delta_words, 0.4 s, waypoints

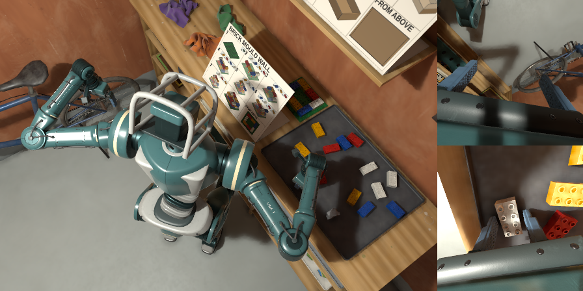R 333 1294 443, -1 100 1, 70 0 71, 46. L -493 1202 771, 0 100 0, -96 0 29, 110. Base. Camera 1320, 0 91 42, 100 0 0

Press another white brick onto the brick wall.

R near 1 close 22 L right 0 B500500500
